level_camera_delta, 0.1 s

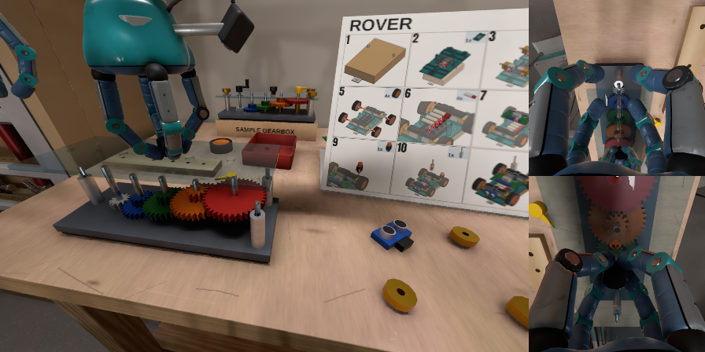R -108 84 203, 0 100 0, -81 0 -59, 11, tips 0 -12 121, 10 0 121, 0 13 121, -15 0 122. L -314 26 232, 0 100 0, -58 0 82, 36, tips 0 25 123, 24 0 123, 0 -25 123, -25 0 123. Base. Head -5 31. Camera 198, 0 52 86, 100 0 0

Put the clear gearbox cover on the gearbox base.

R498502501500500500489t500527479i469499475m501464467r538500467 L500500500t500500500i500500500m500500500r500500500 B500500500 E501500
